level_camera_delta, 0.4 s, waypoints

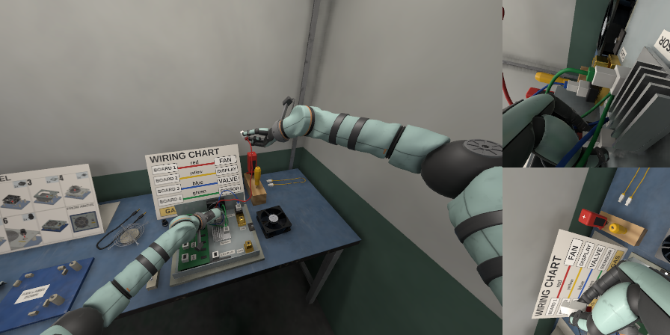R -18 233 521, -97 0 22, 10 90 42, 1, tips 12 28 104, 14 46 106, 6 38 53. L -152 597 488, -4 80 60, -78 34 -52, 11, tips 15 -22 105, 13 -55 105, 5 -36 62. Base. Camera 642, 0 57 82, 100 0 0

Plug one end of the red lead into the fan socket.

R500500500500500500499t505525489i505474486m500500500 L502479493500500500512t498506499i500492500m500499501 B500500500
